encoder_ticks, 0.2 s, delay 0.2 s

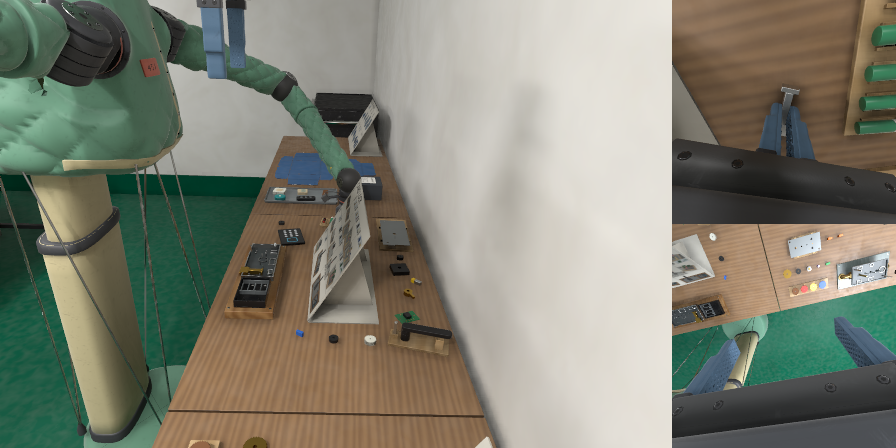R joints 51 102 -30 123 -71 104 -153, 470 -588 689, 0 0 -100, 0 -100 0, 110. L joints 61 49 -102 97 -116 60 31, 667 293 18, -1 1 -100, 43 90 0, 7. Torso joints 933. Base. Camera 603 -1183 745, 1 91 -42, 100 0 3
2630,3210,1711,3446,1238,3230,310,110,2742,2609,891,3149,729,2736,2404,7,933,0,0,2048

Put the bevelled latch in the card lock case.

2631,3211,1711,3447,1238,3230,310,110,2746,2614,893,3157,730,2741,2405,0,933,0,0,2048
